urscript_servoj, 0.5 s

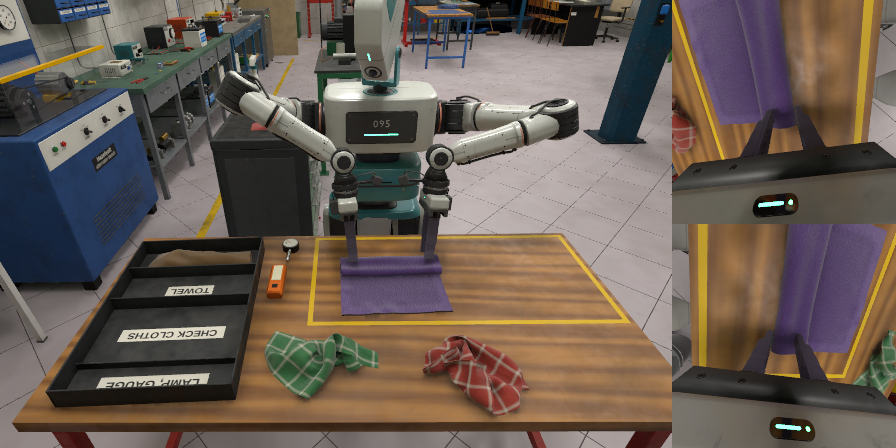R joints 123 26 -128 127 -93 51 4, 387 -88 864, 23 9 -97, 97 4 24, 40. L joints 107 39 -111 131 -102 70 5, 379 115 865, 24 -7 -97, -97 -3 -24, 40. Torso joints 308. Base. Camera 1299 -106 1535, -85 -2 -53, -1 100 -2
servoj([2.1534, 0.4501, -2.2374, 2.2249, -1.6314, 0.8893, 0.0781]) # right
rq_move(175) # right
servoj([1.8673, 0.6794, -1.9436, 2.2907, -1.7741, 1.2198, 0.0931]) # left
rq_move(176) # left
set_torso([0.308])
set_base([0.000, 0.000, 0.0000])

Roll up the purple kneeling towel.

servoj([2.0863, 0.4495, -2.2503, 2.2403, -1.7580, 0.8889, 0.1578]) # right
rq_move(182) # right
servoj([1.8205, 0.6774, -1.9794, 2.3033, -1.8692, 1.1957, 0.1358]) # left
rq_move(183) # left
set_base([0.000, 0.000, -0.0001])
